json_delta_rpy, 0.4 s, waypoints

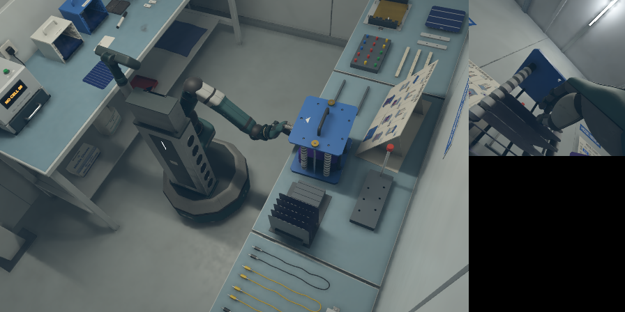R 31 -655 123, -7 -99 -14, -1 -14 99, 10, tips 15 35 124, 24 59 125, 7 60 125. Base. Camera -861 -1008 1564, 41 34 -85, 42 -89 -16

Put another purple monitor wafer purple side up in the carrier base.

{"arm": {"position": {"x": 0.7, "y": 5.8, "z": -0.3}, "rotation": {"roll": 0.1, "pitch": 0.0, "yaw": 0.0}, "grip": 0.11, "thumb": {"thumb_x": 0.0, "thumb_y": -0.2, "thumb_z": 0.0}, "index": {"index_x": 0.2, "index_y": -0.2, "index_z": -0.2}, "middle": {"middle_x": 0.0, "middle_y": 0.1, "middle_z": 0.0}}}
